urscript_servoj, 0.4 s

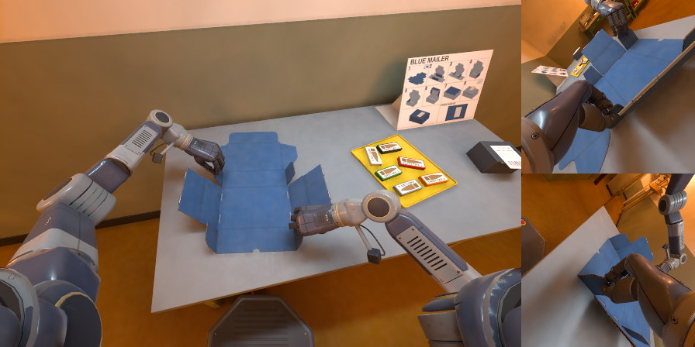R joints 86 48 -107 114 82 -64 -83, 344 -120 70, 29 17 -94, -22 97 11, 0, tips 16 41 124, 22 54 126, 4 52 124, -13 49 122, -28 50 109. L joints 30 66 -74 37 112 -86 -102, 564 163 68, -1 -21 -98, 19 96 -20, 1, tips 15 -37 125, 21 -53 126, 4 -51 125, -13 -51 122, -28 -52 109. Torso joints 601. Base. Head 0 53. Camera 107 -1 655, 60 0 -80, 0 -100 0
servoj([1.4948, 0.8325, -1.8742, 1.9829, 1.4354, -1.1232, -1.4424]) # right
rq_move(255) # right
set_thumb([0.016, 0.041, 0.124]) # right
set_index([0.022, 0.054, 0.126]) # right
set_middle([0.004, 0.052, 0.124]) # right
set_ring([-0.013, 0.049, 0.122]) # right
set_little([-0.028, 0.050, 0.109]) # right
servoj([0.5171, 1.1468, -1.2856, 0.6408, 1.9480, -1.4943, -1.7847]) # left
rq_move(254) # left
set_thumb([0.015, -0.037, 0.125]) # left
set_index([0.021, -0.053, 0.126]) # left
set_middle([0.004, -0.051, 0.125]) # left
set_ring([-0.013, -0.051, 0.122]) # left
set_little([-0.028, -0.052, 0.109]) # left
set_torso([0.601])
set_base([0.000, 0.000, 0.0000])
set_head([0.0010, 0.9195])

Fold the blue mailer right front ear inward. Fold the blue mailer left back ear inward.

servoj([1.0369, 0.9527, -1.6278, 1.7898, 1.5138, -1.3112, -1.1244]) # right
set_thumb([0.019, 0.075, 0.105]) # right
set_index([0.019, 0.030, 0.115]) # right
set_middle([0.005, 0.045, 0.120]) # right
set_ring([-0.012, 0.043, 0.119]) # right
servoj([0.7405, 1.1003, -1.3965, 1.1293, 1.7574, -1.2437, -1.6240]) # left
rq_move(255) # left
set_thumb([0.020, -0.073, 0.106]) # left
set_index([0.020, -0.035, 0.115]) # left
set_middle([0.005, -0.040, 0.119]) # left
set_ring([-0.013, -0.047, 0.122]) # left
set_little([-0.027, -0.050, 0.109]) # left
set_base([0.000, 0.000, 0.0004])
